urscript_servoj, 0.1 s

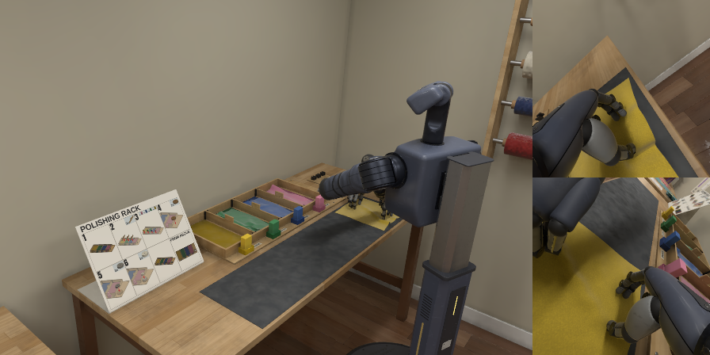R joints 56 23 -55 48 92 -85 -97, 579 -173 16, 0 0 -100, -34 94 0, 46, tips 15 16 124, 24 77 125, 7 77 125, -10 40 66, -21 39 60. L joints 59 -3 -93 79 48 -48 19, 418 -222 18, 0 0 -100, -34 94 0, 46, tips 15 -16 124, 24 -77 125, 6 -77 125, -10 -40 66, -21 -39 59. Torso joints 732. Base. Camera -1022 1304 1009, 80 -47 -38, -50 -87 4
servoj([0.9697, 0.4083, -0.9590, 0.8346, 1.5975, -1.4915, -1.6919]) # right
rq_move(134) # right
set_thumb([0.015, 0.016, 0.124]) # right
set_index([0.024, 0.077, 0.125]) # right
set_middle([0.007, 0.077, 0.125]) # right
set_ring([-0.010, 0.040, 0.066]) # right
set_little([-0.021, 0.039, 0.060]) # right
servoj([1.0261, -0.0568, -1.6207, 1.3747, 0.8334, -0.8318, 0.3389]) # left
rq_move(132) # left
set_thumb([0.015, -0.016, 0.124]) # left
set_index([0.024, -0.077, 0.125]) # left
set_middle([0.006, -0.077, 0.125]) # left
set_ring([-0.010, -0.040, 0.066]) # left
set_little([-0.021, -0.039, 0.059]) # left
set_torso([0.732])
set_base([0.000, 0.000, 0.0000])

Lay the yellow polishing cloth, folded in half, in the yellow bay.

servoj([0.9693, 0.4012, -0.9595, 0.8169, 1.5957, -1.4886, -1.7042]) # right
set_middle([0.006, 0.077, 0.125]) # right
servoj([1.0211, -0.0595, -1.6228, 1.3636, 0.8331, -0.8246, 0.3336]) # left
rq_move(133) # left
set_index([0.023, -0.077, 0.125]) # left
set_middle([0.006, -0.078, 0.125]) # left
set_base([0.000, 0.000, 0.0003])
